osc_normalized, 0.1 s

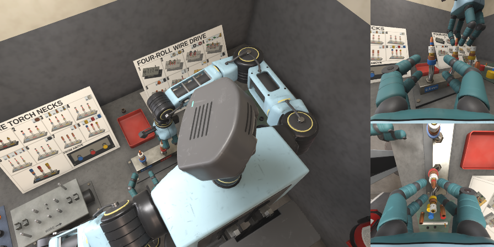R 352 18 176, 0 0 -100, 100 0 0, 18, tips 18 -17 131, 19 17 131, -19 17 131, -19 -17 131. L 290 151 120, 90 -38 22, -39 -92 0, 42, tips 19 29 131, 19 -30 132, -19 -29 131, -19 29 131. Base. Camera -88 165 1079, 45 -23 -86, -49 -87 -2

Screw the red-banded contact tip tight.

[0.015, 0.010, 0.004, 0.000, 0.000, 0.261, 0.67, 0.000, 0.000, 0.000, 0.000, 0.000, 0.000, 0.000, 0.000, 0.000, 0.000, 0.000, 0.000, 0.000, 0.000, 0.000, 0.000, 0.000, 0.000, 0.25, 0.000, 0.000, 0.000, 0.000, 0.000, 0.000, 0.000, 0.000, 0.000, 0.000, 0.000, 0.000, 0.000, 0.000, 0.000]
